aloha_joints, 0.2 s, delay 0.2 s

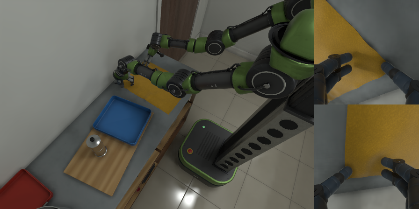R joints -15 37 46 -29 -68 -77, 724 -70 25, 23 30 -92, -29 93 23, 49, tips 0 -34 145, 12 33 147, -12 33 147. L joints -4 39 43 -15 -54 -128, 726 167 24, -4 -26 -96, 78 60 -19, 49, tips 0 34 146, 12 -33 147, -12 -33 147. Torso joints 629. Base. Camera 184 695 978, 26 -45 -85, -84 -55 4
[-0.064, 0.679, 0.742, -0.269, -0.947, -2.233, 0.39, 0.000, 0.034, 0.146, 0.012, -0.033, 0.147, -0.012, -0.033, 0.147, -0.254, 0.639, 0.798, -0.499, -1.187, -1.343, 0.39, 0.000, -0.034, 0.145, 0.012, 0.033, 0.147, -0.012, 0.033, 0.147, 0.629, 0.000, 0.000, 0.000]

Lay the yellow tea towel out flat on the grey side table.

[-0.070, 0.654, 0.864, -0.270, -1.036, -2.265, 0.41, 0.000, 0.035, 0.146, 0.012, -0.033, 0.147, -0.012, -0.033, 0.147, -0.257, 0.618, 0.915, -0.492, -1.259, -1.443, 0.40, 0.000, -0.034, 0.145, 0.012, 0.033, 0.147, -0.012, 0.033, 0.147, 0.629, 0.000, 0.000, 0.000]
